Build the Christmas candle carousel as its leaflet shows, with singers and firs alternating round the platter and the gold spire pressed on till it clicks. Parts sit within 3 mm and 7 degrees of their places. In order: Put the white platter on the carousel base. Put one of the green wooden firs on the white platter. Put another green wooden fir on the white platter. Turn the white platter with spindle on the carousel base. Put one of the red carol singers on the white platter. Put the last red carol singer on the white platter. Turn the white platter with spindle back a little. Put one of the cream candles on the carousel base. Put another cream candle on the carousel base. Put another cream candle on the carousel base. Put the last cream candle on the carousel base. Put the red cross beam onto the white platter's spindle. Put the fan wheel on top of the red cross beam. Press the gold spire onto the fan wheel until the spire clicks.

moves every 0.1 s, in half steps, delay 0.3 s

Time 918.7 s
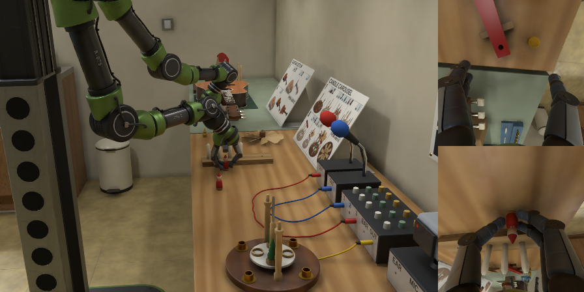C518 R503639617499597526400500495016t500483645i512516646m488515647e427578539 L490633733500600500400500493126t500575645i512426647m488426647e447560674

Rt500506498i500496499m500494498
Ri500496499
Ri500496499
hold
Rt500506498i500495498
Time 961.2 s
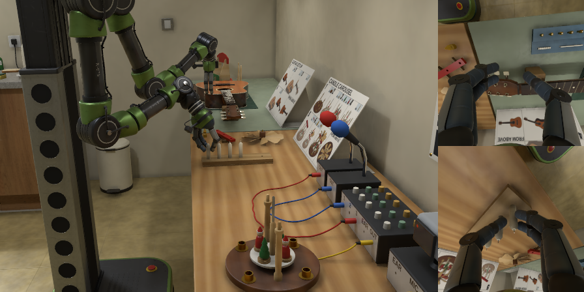C518 R488629634516597521420500560012t500485645i512514647m488515647e407592571 L488602770500600500511500599040t500529646i512472647m488472647e427587704

Rt500508496i500494497m500494497
hold
hold
R497478496t500506498
R497456496
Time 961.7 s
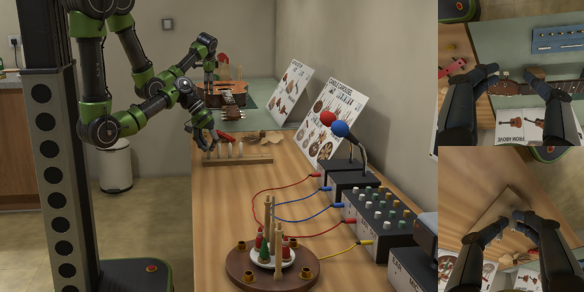C518 R488629634516597521420500560005t500489644i512510646m488512646e407592571 L488602770500600500511500599040t500529646i512472647m488472647e427587704

R503428490500502500500
R506410481500504500500
R520414456500508500500
R532430431500514500500
R548456403500518500500
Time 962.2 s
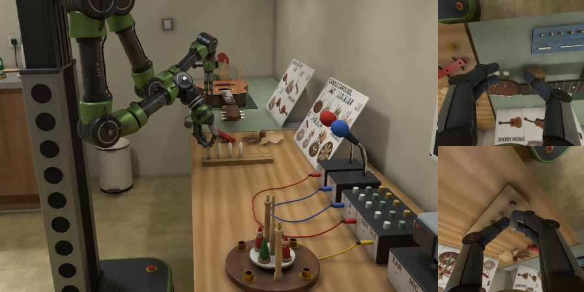C518 R488623634516596521420500560004t500490644i512510645m488512646e408592572 L488602770500600500511500599040t500529646i512472647m488472647e427587704

R556476384500522500500
R562490374500524500500
R562498370498524499500
R562500370498524499500
R558502368498524499500
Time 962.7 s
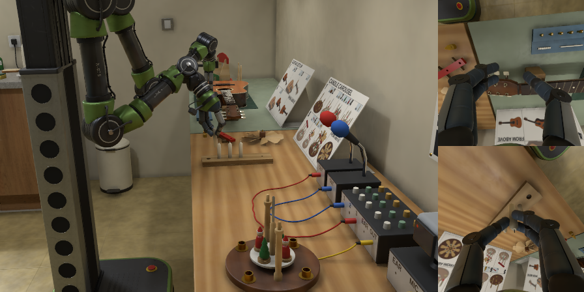C518 R496610620518596520426500568003t500490644i512509645m488512646e409592574 L488602770500600500511500599040t500529646i512472647m488472647e427587704

R557500367498526499500
R555500366498526499500
R556500364498526499500
R553500365498526499500
R551500364498524499500
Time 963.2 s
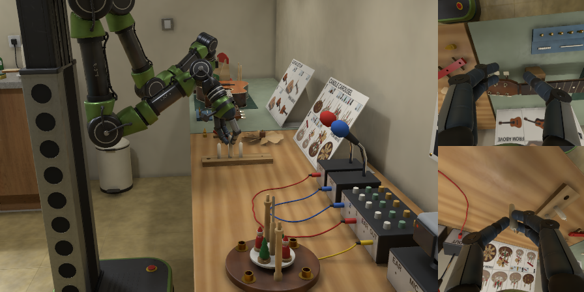C518 R509610593520597517439499579003t500490644i512509645m488512646e411592575 L488602770500600500511500599040t500529646i512472647m488472647e427587704

R551500364498524499500
R547500363498526499500
R543500361498526499500
R540500360498526499500
R540500360498526499500
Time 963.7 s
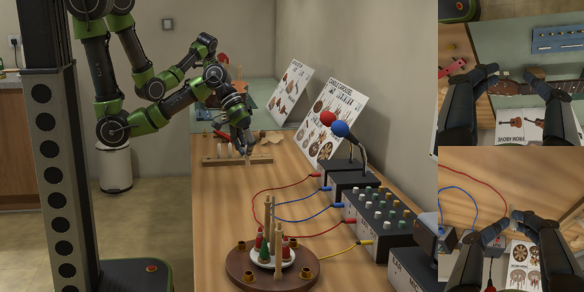C518 R520610566523597513454499589003t500490644i512509645m488512646e420592574 L488602770500600500511500599040t500529646i512472647m488472647e427587704

R538498359498526499500
R535498359498526499500
R530498356498524499500
R527500357498524499500
R523498357498524499500
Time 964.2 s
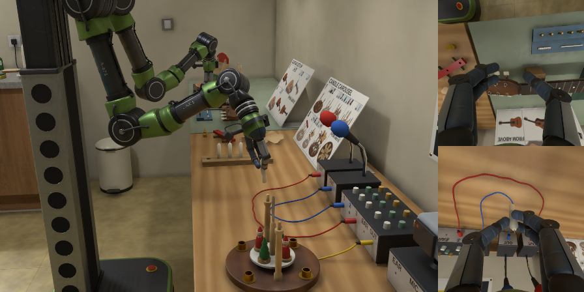C518 R529610537525597508470499596003t500490644i512509645m488512646e432589568 L488602770500600500511500599040t500529646i512472647m488472647e427587704

R523498357498526499500
R520498358498526499500
R520498358498526499500t500505498i500497499m500494498
R517498356500524500500
R515496355500524500500
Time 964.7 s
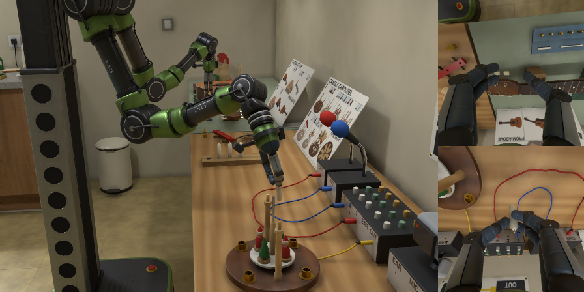C518 R535610507526597504487499599003t500490644i512509645m488512646e444584558 L488602770500600500511500599040t500529646i512472647m488472647e427587704

R514498357498524499500
R513498358497524501500
R511500362498524499500
R511506371498524499500
R507524394498520499500
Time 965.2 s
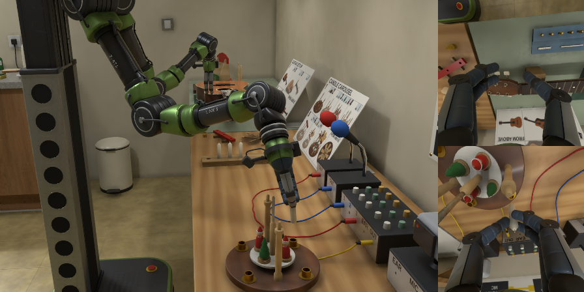C518 R539610478526597500505499600003t500490644i512509645m488512646e455574543 L488602769500600500511500599040t500529646i512472647m488472647e427587704

R505542422498514499500
R502550455
R502546480498504499500
R500530496
R499514502t500504499i500499500
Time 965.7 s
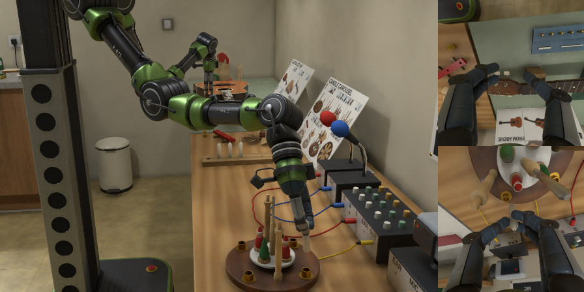C518 R542614452525597496520499598003t500490644i512509645m488512646e464559528 L488602769500600500511500599040t500529646i512472647m488472647e427587704

Rt500502499m500495498
hold
Rt500503499
hold
hold
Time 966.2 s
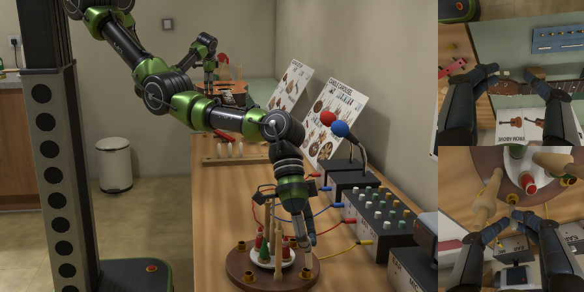C518 R542621450526597495521500598004t500490644i512509646m488512646e466556526 L488602769500600500511500599040t500529646i512472647m488472647e427587704

hold
hold
R498496503
hold
hold
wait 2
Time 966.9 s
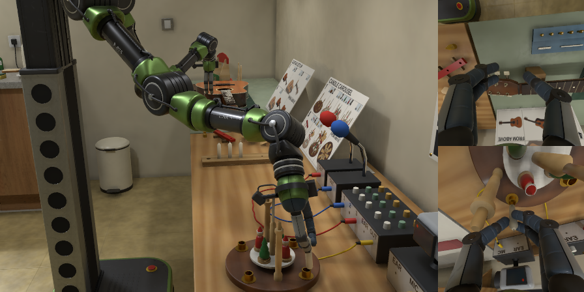C518 R542621450526597495521500598004t500490645i512509646m488512646e466556526 L488602769500600500511500599040t500529646i512472647m488472647e427587704

R499498502500492504500
R499498502501484507500
R500498500502474513500
R500500500503468515500
R500500500503466515500
R500500500502472513500
R499502502502480508500
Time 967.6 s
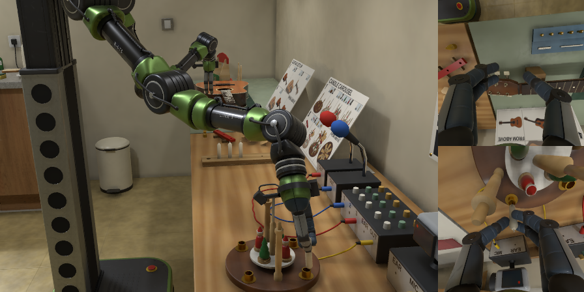C518 R542621450522597497514500599004t500490645i512509646m488512646e467555525 L488602769500600500511500599040t500529646i512472647m488472647e427587704

R499506502
R496508503
R497510501
R496512503
R498512503
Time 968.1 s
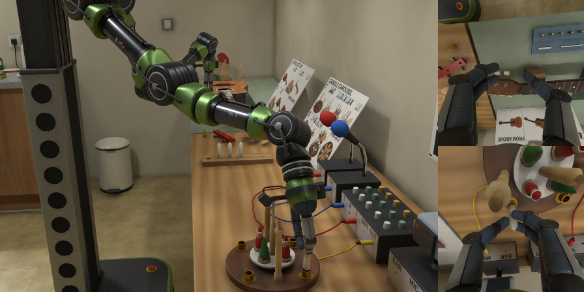C518 R543622450514599502496498600004t500490645i512509646m488512646e469549522 L488602769500600500511500599040t500529646i512472647m488472647e427587704

R498512503
R499508502
R497506501
hold
hold
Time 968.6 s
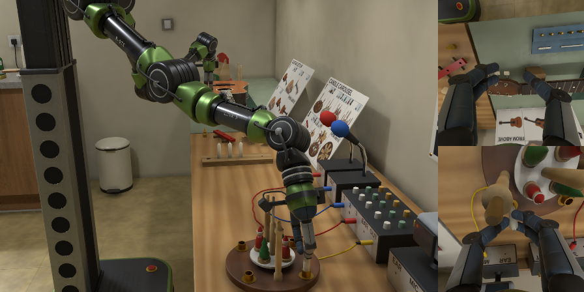C518 R543625450514599502496498600004t500490644i512509646m488512646e470547521 L488602769500600500511500599040t500529646i512472647m488472647e427587704

R496498503
hold
hold
hold
Rt500502499i500499500m500498499
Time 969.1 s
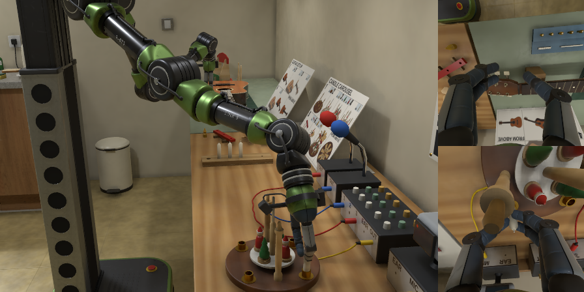C518 R543626450514599502496498600004t500490644i512509646m488511646e471546521 L488602769500600500511500599040t500529646i512472647m488472647e427587704

Rt500499500i500500501m500499500
Rt500498500i500502500m500502500
Rt500497500i500503500m500503500
Rt500497500i500504500m500503500
hold
Rt500498500i500503500
Rt500498500i500503500
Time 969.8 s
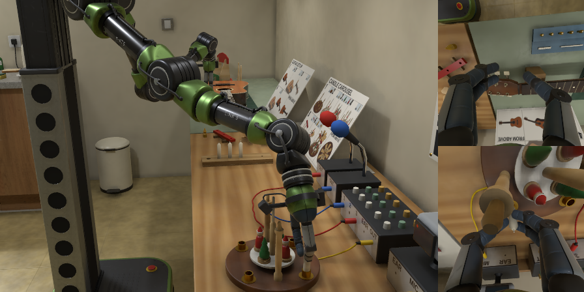C518 R542626450514599502496498600007t500488645i512510646m488513646e471546521 L488602769500600500511500599040t500529646i512472647m488472647e427587704

R496486503t500498501
R497468501m500501501
R499440502
R497414505
R493402517499498502500
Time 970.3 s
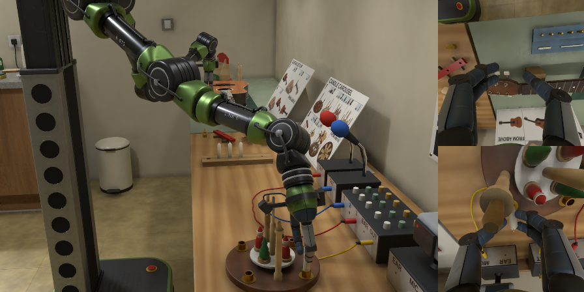C518 R543625450514599502496498600014t500484645i512515646m488515646e471547521 L488602769500600500511500599040t500529646i512472647m488472647e427587704

R488404537499494502500
R482422565499490502500i500501501
R474448595501486503500
R470470619501484503500t500499500i500501500
R467486633501482503500
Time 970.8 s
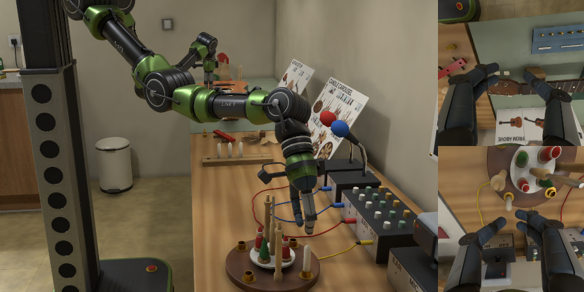C518 R542608453514599502494499600015t500483646i512515646m488516647e467554525 L488602769500600500511500599040t500529646i512472647m488472647e427587704

R467494637500482504500
R465498641498482503500
R465498641498482503500i500501500m500501500
R465500641501480503500
R466500639501480503500
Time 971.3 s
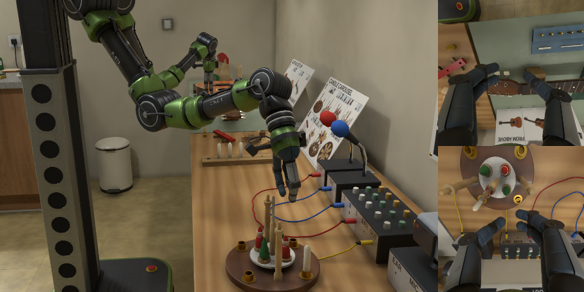C518 R536603477512599502483500599017t500482646i512516646m488516647e459570539 L488602769500600500511500599040t500529646i512472647m488472647e427587704

R466502639500480504500
R466502639500482504500t500499500
R466502639500482504500
R466502639500482504500
R467500637501480503500
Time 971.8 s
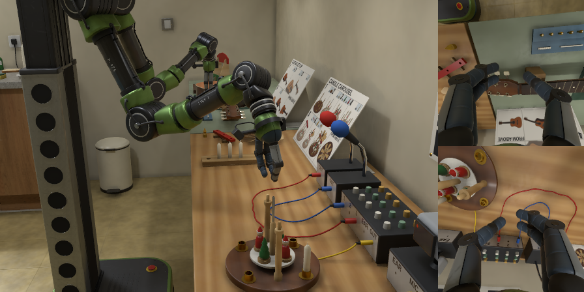C518 R529603506510599502470501595018t500482646i512517646m488517647e448582555 L488602770500600500511500599040t500529646i512472647m488472647e427587704

R468500635501480503500m500501500
R468500635501480503500
R468500635498482503500
R466498634498482503500
R465498636500482504500i500501500
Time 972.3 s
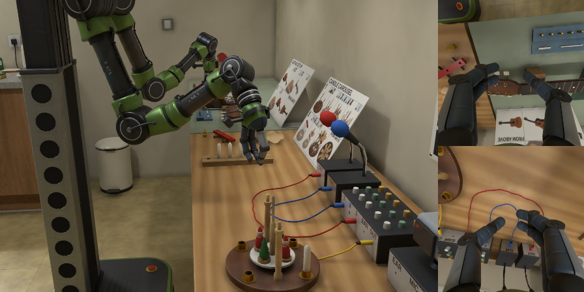C518 R523603535508600502457501590019t500481646i512517646m488517647e438588567 L488602770500600500511500599040t500529646i512472647m488472647e427587704

R465498636501482503500
R465500636501482503500
R467500637501480503500
R466500634500480504500t500499500
R466500634500480504500
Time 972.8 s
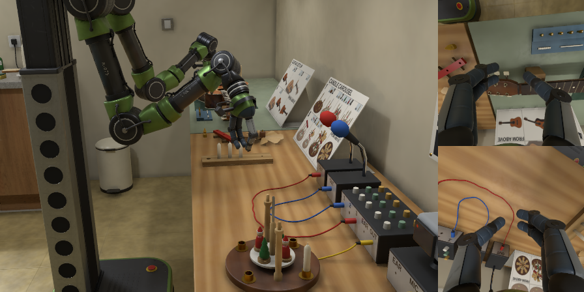C518 R516603563505600501446502584019t500481646i512518646m488518647e429590574 L488602770500600500511500599040t500529646i512472647m488472647e427587704

R466500634501482503500
R464500633501482503500
R464500633501482503500i500501500m500501500
R466500634499482502500
R468500635501482503500
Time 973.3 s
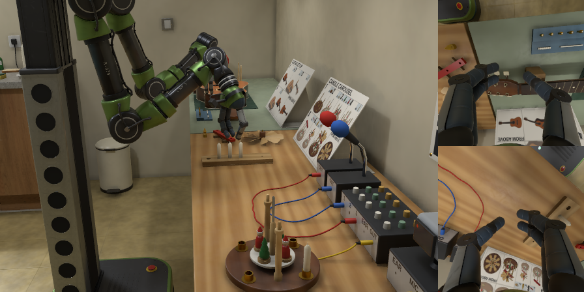C518 R509603591503600501435501576020t500481646i512518646m488518647e425591579 L488602770500600500511500599040t500529646i512472647m488472647e427587704

R468500635500480504500
R468508631500482504500t500499500
R469522620501484503500
R474542595501486503500
R481564567
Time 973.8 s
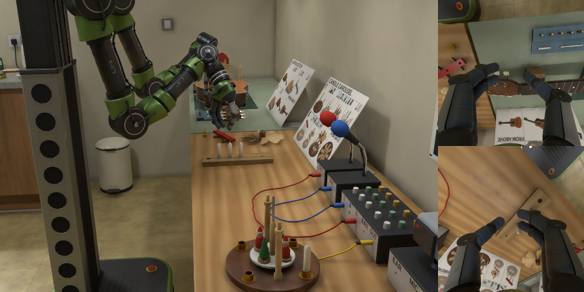C518 R503603619501600500425501567021t500481646i512519646m488519647e427590586 L488602770500600500511500599040t500529646i512472647m488472647e427587704

R486572538502494501500
R491564516
R495546504
hold
R498510499
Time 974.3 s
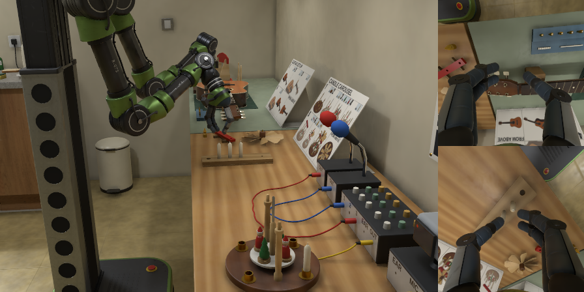C518 R498614636500600499421500561022t500480646i512519646m488519647e427589591 L488602770500600500511500599040t500529646i512472647m488472647e427587704

hold
hold
hold
hold
hold
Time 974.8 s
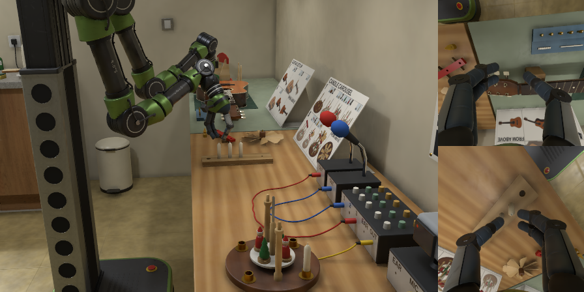C518 R498618636500600500420500560022t500480646i512519646m488519647e425590590 L488602770500600500511500599040t500529646i512472647m488472647e427587704

hold
hold
R497500496
R498500495
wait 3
R499512497
R499528497t500501500
R499542497
R499548497t500503500i500497500m500497500
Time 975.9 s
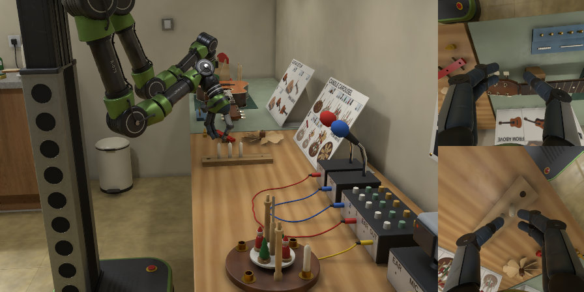C518 R498619636500600500420500560022t500480646i512519646m488519647e425590589 L488602770500600500511500599040t500529646i512472647m488472647e427587704

R499544497t500504499m500496499
R498536499t500502500m500498500
R498522499
hold
hold
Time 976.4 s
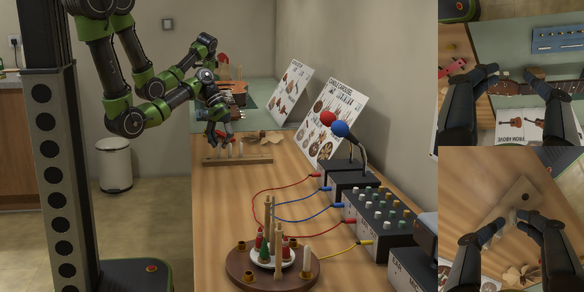C518 R498627636500600500420500561017t500483645i512517646m488516647e424590588 L488602770500600500511500599040t500529646i512472647m488472647e427587704

Rt500505500i500496500m500495500
Ri500495500m500494500
Rt500506500m500494500
Rt500502499i500499500m500498499
Rt500505498i500497499m500496498
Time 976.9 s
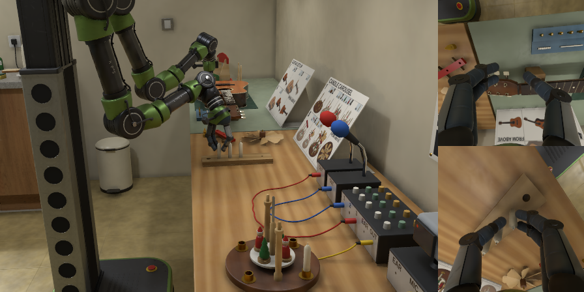C518 R498629636500600500420500560013t500485646i512514647m488515647e423590587 L488602770500600500511500599040t500529646i512472647m488472647e427587704

Rt500507497i500494498m500494498
Rt500508497i500493498m500494498
hold
Rm500495498
Ri500494497
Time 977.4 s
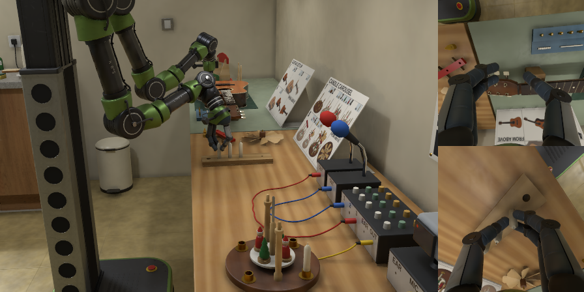C518 R498629636500600500420500560004t500490645i512511646m488510646e423590587 L488602770500600500511500599040t500529646i512472647m488472647e427587704

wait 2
R499480497
R497458496
R499428490
R500412479500502500500
R502412455500504500500
R504428427500506500500
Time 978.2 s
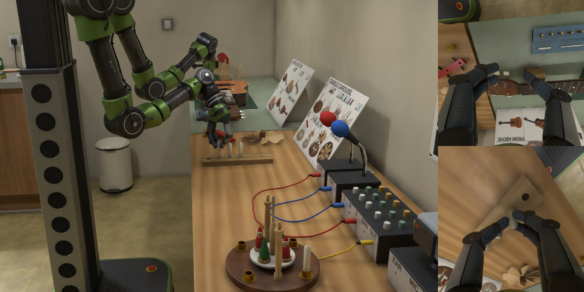C518 R498625636500600500420500560003t500490645i512510646m488509646e424590588 L488602770500600500511500599040t500529646i512472647m488472647e427587704

R505454397500508500500
R506476375500510500500
R507490364497512501500
R508498360497512501500
R509500358498512499500
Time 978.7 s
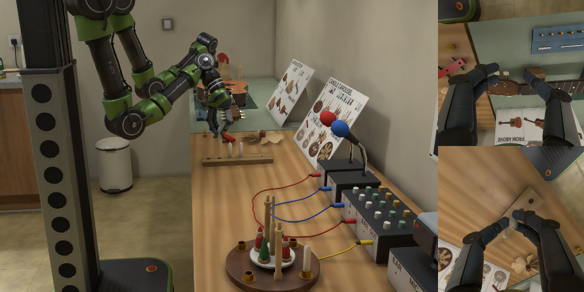C518 R499611623500600501423499563003t500490645i512510646m488509646e424591586 L488602770500600500511500599040t500529646i512472647m488472647e427587704

R509500358498510499500
R509500358498510499500
R509498358498512499500
R509498358498512499500
R507498357498512499500
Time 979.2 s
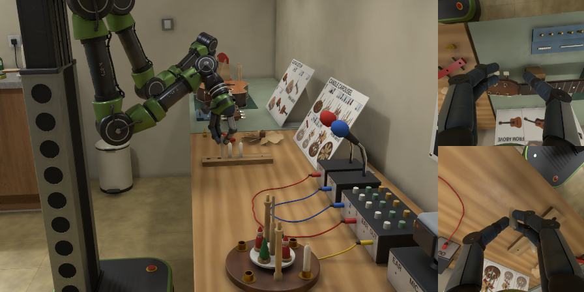C518 R502610594499600500428499569003t500490645i512510646m488509646e418592578 L488602770500600500511500599040t500529646i512472647m488472647e427587704

R507500357498512499500
R509500358498512499500
R510500359498512499500
R510498359498510499500
R510498359498510499500
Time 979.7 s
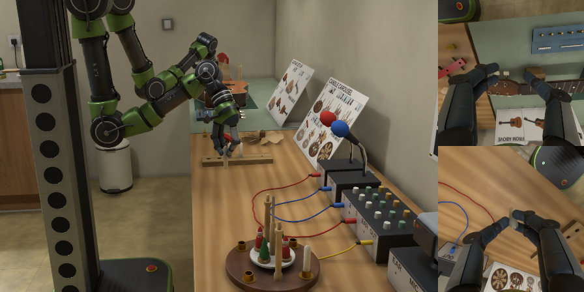C518 R504610565500600500434499575003t500490645i512510646m488509646e414592575 L488602770500600500511500599040t500529646i512472647m488472647e427587704

R511498357498512499500
R510498356498512499500
R509498358498512499500
R509498358498512499500
R508498360498512499500
